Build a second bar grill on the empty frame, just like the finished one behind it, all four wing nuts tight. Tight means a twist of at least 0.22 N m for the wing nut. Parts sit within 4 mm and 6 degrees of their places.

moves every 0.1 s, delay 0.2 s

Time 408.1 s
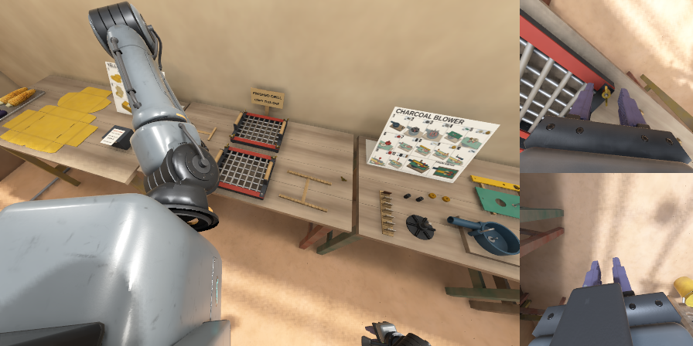C558 R601715211500600500509500400024e549615169 L438688357500600500403500476044e428543364 E585558

L500500500500487500500e434528454
L500501498500490500500e448532459
L501501497499495500500e475519479
hold
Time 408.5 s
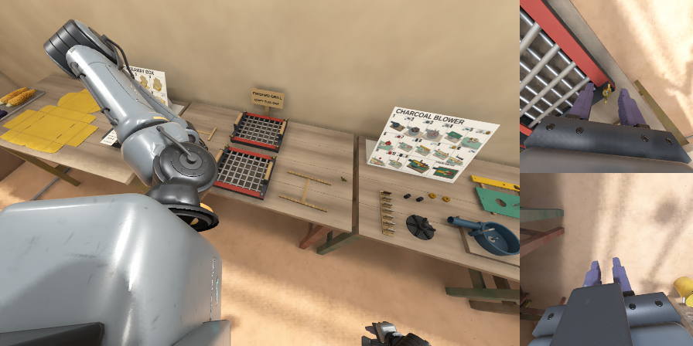C558 R601715211500600500509500400024e549615169 L438688358500600501410500457044e406550349 E585558

hold
L500500500500500500460
L499500499500500500460
L500500500500500500460
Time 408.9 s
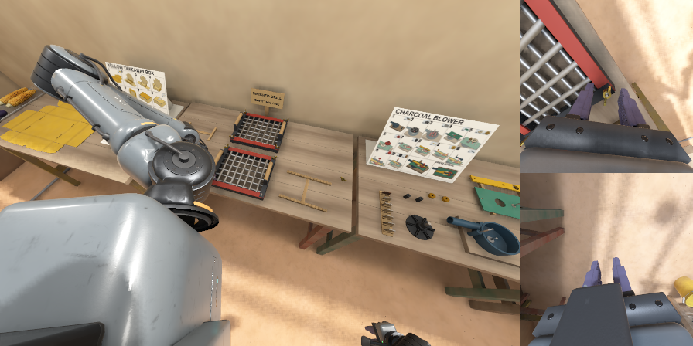C558 R601715211500600500509500400024e549615169 L438688357500600500412500453044e399555344 E585558

hold
hold
L500500500500500500468
hold
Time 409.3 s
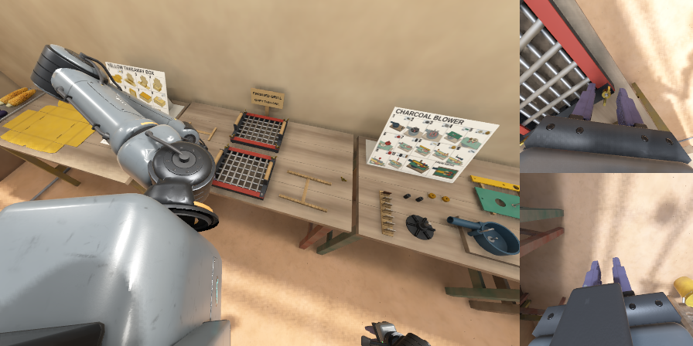C558 R601715211500600500509500400024e549615169 L438688357500600500412500453032e399555344 E585558

hold
hold
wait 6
L500500500500523500500e516487514
L500500500500546500500e534476529
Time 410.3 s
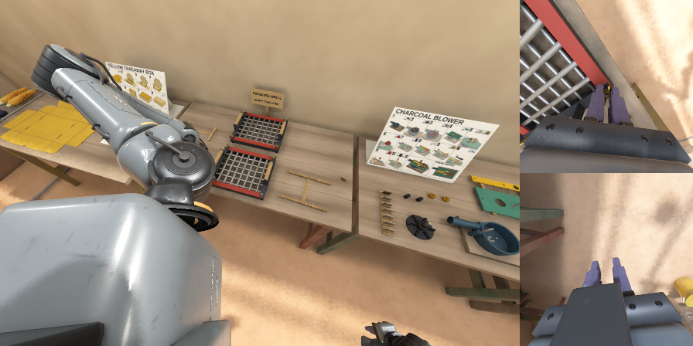C558 R601715211500600500509500400024e549615169 L438688357500600500412500453013e399555344 E585558

L500500500500554500500e533480526
L500500500500555500500e523488517
L500499500500555500500e517492512
L500499500500555500500e516494511
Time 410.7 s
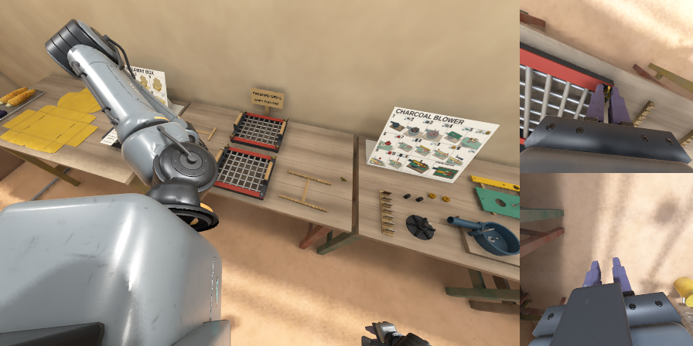C558 R602715211500600500509500400024e549615169 L438688357500600500401500517013e410548353 E585558

L500499500500554500500e516494509
L500499500500554500500e515495509
L500500500500555500500e515496509
L500500500500555500500e516496509
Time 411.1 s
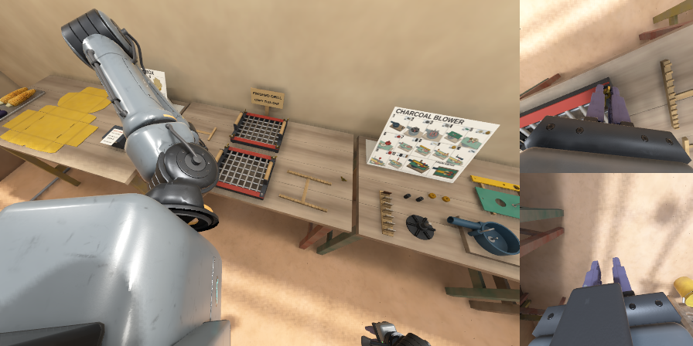C558 R601715211500600500509500400024e549615169 L438688357500600500446500584013e417545358 E585558

L500500500500554500500e515497508
L500500500500554500500e514498508
L500500500501555500500e514498507
L500500500501555500500e514498506
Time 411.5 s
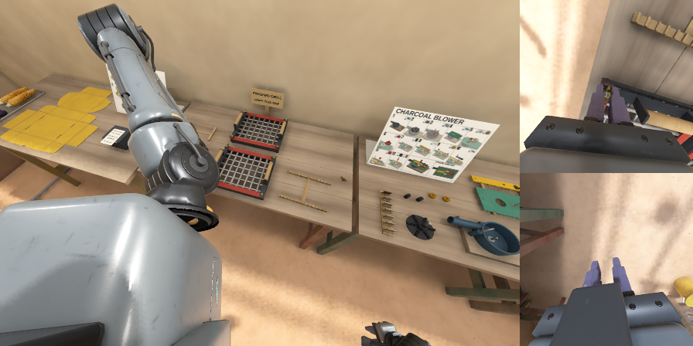C558 R601715211500600500509500400024e549615169 L438688357500600500525500597013e424544361 E585558

L500500500500555501500e514499506
L500499500500554501500e513499506
L500499500500554500500e513499506
L500499500500555500500e512499505
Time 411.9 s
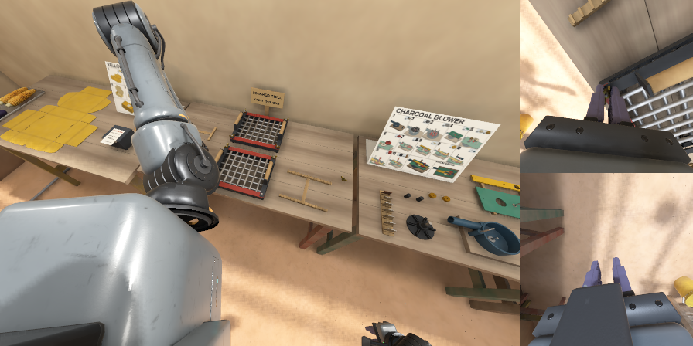C558 R601714211500600500509500400024e549615169 L438688357500600500589500546013e430543364 E585558

L500499500500555500500e512499504
L500499500500555500500e511499504
L500499500500555500500e511499504
L500499500500554500500e511500504
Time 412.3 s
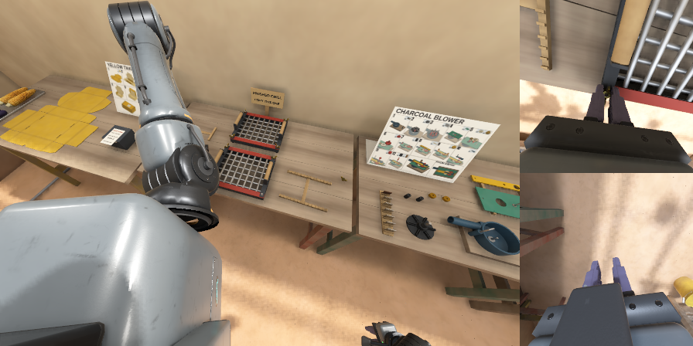C558 R601715211500600500509500400024e549615169 L438688357500600500594500466013e436543367 E585558

L500499500500554500500e510500503
L499499500500555500500e509500503
L499499500500555500500e509500503
L500499500500554500500e509500503
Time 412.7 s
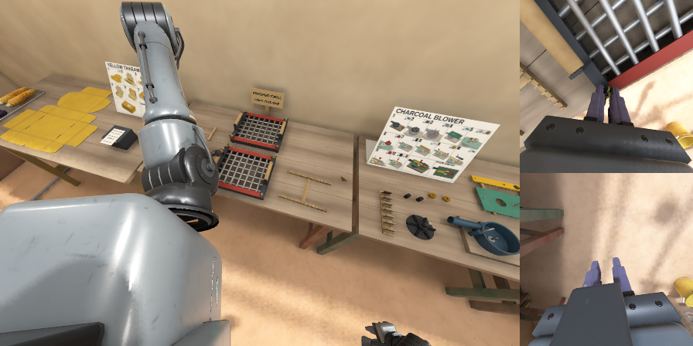C558 R601715211500600500509500400024e549615169 L438688357500600500548500412013e440543369 E585558

L500499500500554500500e509500502
L500499500500555500500e508500502
L500499500500555500500e508500502
L500499500501551500500e507501502
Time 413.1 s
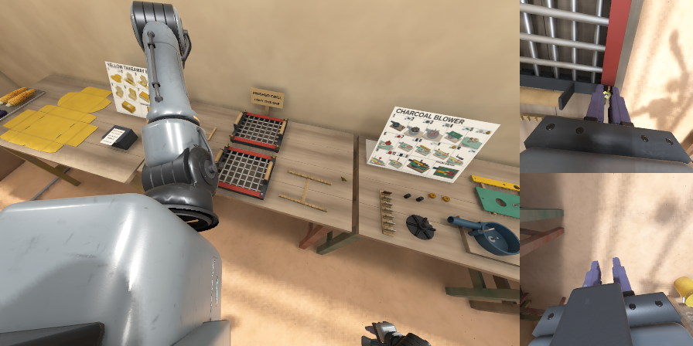C558 R601715211500600500509500400024e549615169 L438688357500600500457500410013e444544370 E585558

L500499500501531500500
L500499500500511500500
hold
hold
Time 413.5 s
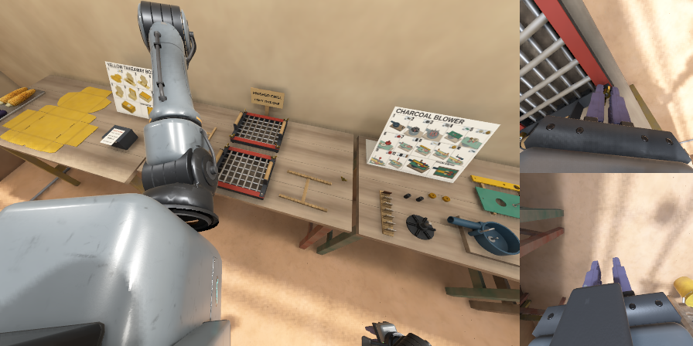C558 R601715211500600500509500400024e549615169 L438688357500600500414500449013e447544371 E585558

hold
hold
hold
L500498500
hold
hold
L500498500500500500531
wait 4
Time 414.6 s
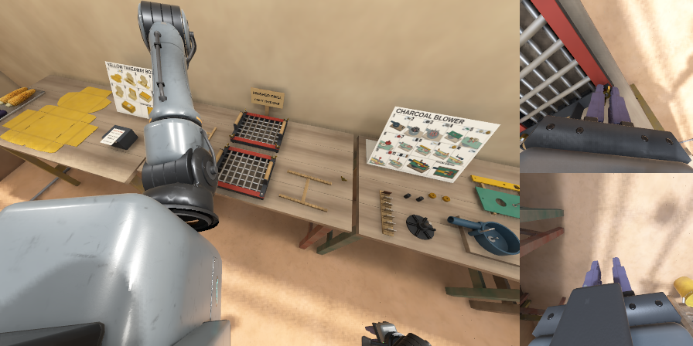C558 R601715211500600500509500400024e549615169 L438688357500600500414500449013e447544371 E585558

hold
hold
hold
L500500500500495500500
L500501500500488500500
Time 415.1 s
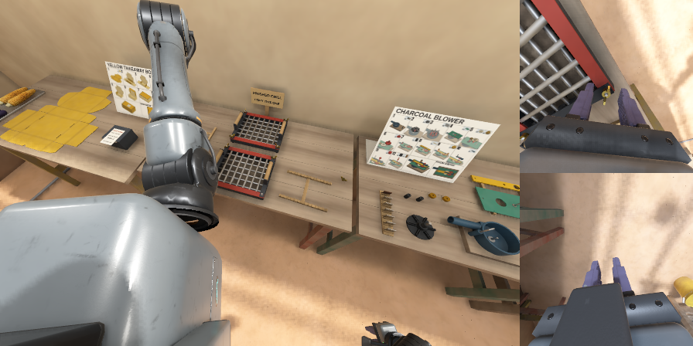C558 R601715211500600500509500400024e549615169 L438687357500600500414500449044e447544371 E585558

L500501500500476500500
L500500500500460500500
L500499500500450500500e491498497
L500500500500447500500e489498497
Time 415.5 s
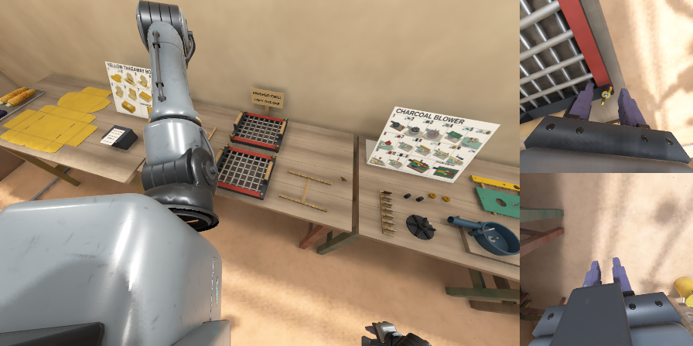C558 R601715211500600500509500400024e549615169 L438688357500600500431500427044e447544371 E585558

L500500499500447500500e491499497
L500500500500447500500e492499497
L500500500500447500500e491499497
L501500500500447500500e490499497
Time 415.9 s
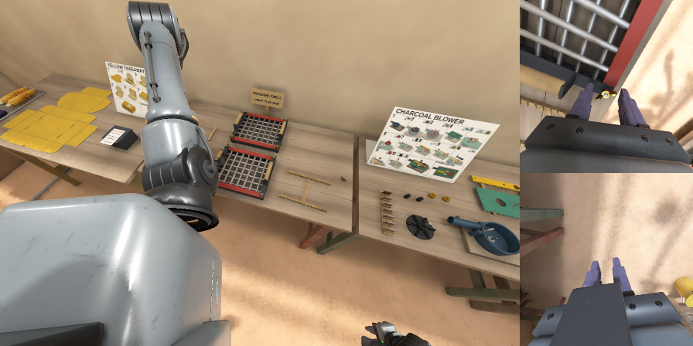C558 R601715211500600500509500400024e549615169 L438688357500600500494500400044e443543370 E585558

L501500500500447500500e490499497
L499500500500446500500e490499496
L500500500500446500500e490499496
L500500499500447500500e489500496
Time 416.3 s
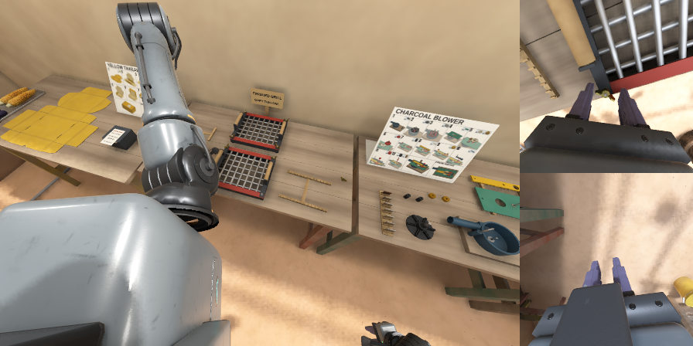C558 R601715211500600500509500400024e549615169 L438688357500600500568500427044e439543368 E585558

L500500500500447500500e489500495
L500500500500447500500e489500495
L500499500500447500500e488500494
L500499500500447500500e488500494
